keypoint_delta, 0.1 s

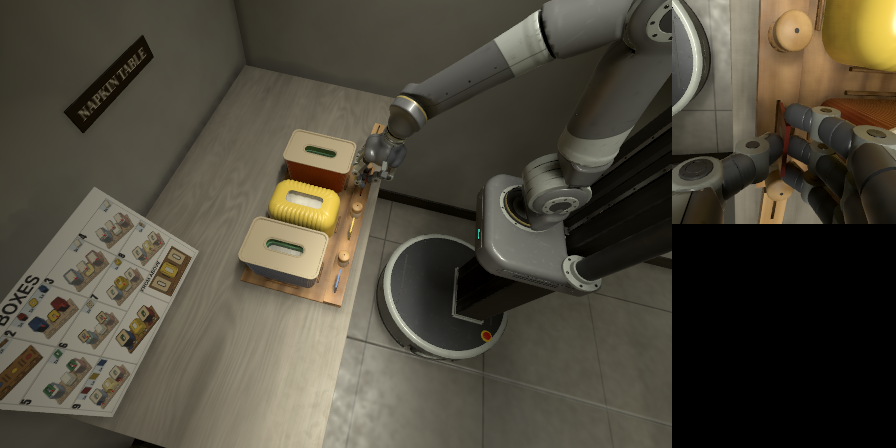R 145 729 568, -21 98 5, -95 -22 21, 0, tips 0 -12 176, 30 9 178, 0 11 178, -30 8 178. Base. Camera 836, 6 88 48, 100 -7 0

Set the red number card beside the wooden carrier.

R502500499499500502499500502t500509496i500496499m500496499r500495498 B500500500
